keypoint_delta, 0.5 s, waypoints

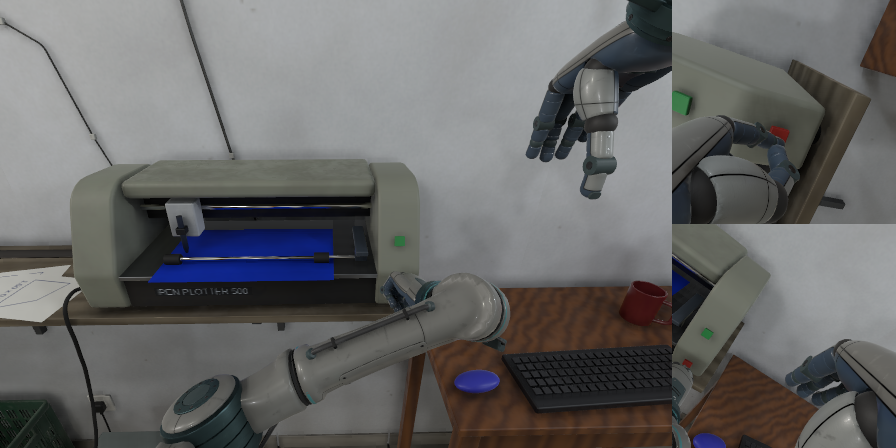R 233 100 340, 0 100 0, 11 0 99, 93, tips 15 -10 122, 21 103 119, 4 105 123, -13 105 119, -28 101 98. L 105 430 481, -47 85 25, -13 21 -97, 0, tips 33 -78 95, 29 -110 116, 5 -29 74, -8 -26 68, -19 -28 64. Camera 486, 0 44 90, 100 0 0

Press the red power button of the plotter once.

R500500500 L500500512500500500500500500t500500500i500500500m500500500r500500501l501500500
